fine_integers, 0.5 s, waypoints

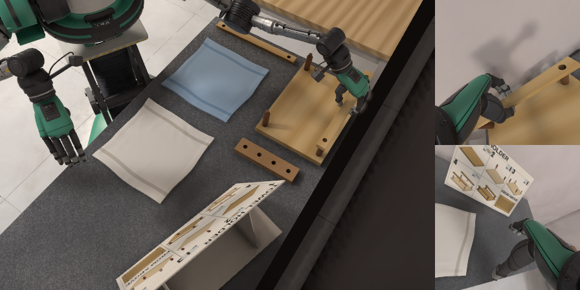R 456 -198 213, 0 0 -100, 100 0 0, 96, tips 15 -12 123, 21 106 124, 4 106 125, -13 107 122, -28 104 102. L 635 554 106, 1 3 -100, -88 -47 -3, 24, tips 15 -28 124, 24 -67 125, 6 -67 124, -10 -43 56, -22 -42 51. Base. Camera 1093 -113 1077, -46 23 -86, 46 89 0
45580,-19830,21264,-22221,-22196,9,9600,1495,-1195,12309,2111,10564,12425,395,10617,12531,-1255,10667,12163,-2815,10435,10223,63492,55368,10644,-26654,16021,30,2361,1467,-2832,12392,2354,-6697,12480,581,-6690,12408,-1028,-4264,5618,-2194,-4216,5073,0,0,0

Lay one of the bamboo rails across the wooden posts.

45581,-19847,21262,-22220,-22196,2,9600,1493,-1193,12310,2113,10562,12425,394,10616,12531,-1256,10666,12164,-2816,10434,10224,63488,55308,10050,-26651,16019,32,872,1500,-3919,12100,2303,-6250,12337,564,-6113,12180,-1064,-4213,5603,-2154,-4216,5060,-5,-7,-1
